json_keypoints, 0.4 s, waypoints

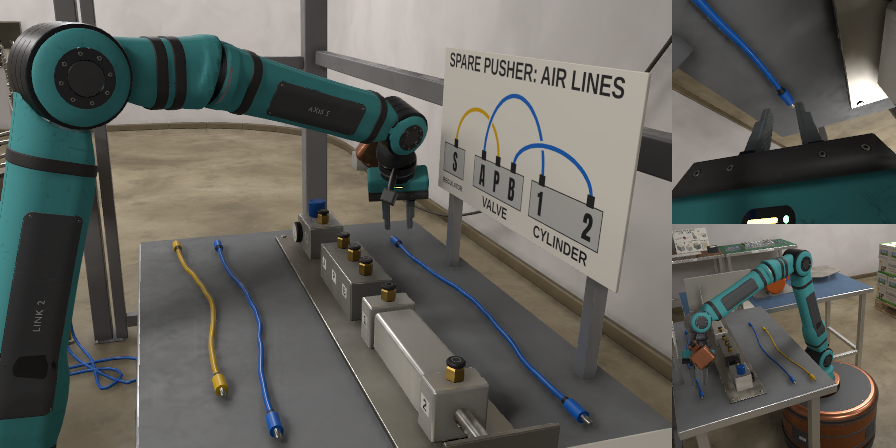R 647 485 56, 10 40 -91, -99 9 -7, 32. Camera 467 -728 452, 4 95 -31, 100 -5 1
{"arm": {"points": [635.2, 436.5, 164.8, 672.8, 482.5, 57.3, 621.3, 487.2, 53.9]}}

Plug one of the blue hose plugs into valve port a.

{"arm": {"points": [634.5, 446.6, 125.3, 672.1, 492.8, 18.0, 620.6, 497.5, 14.5]}}
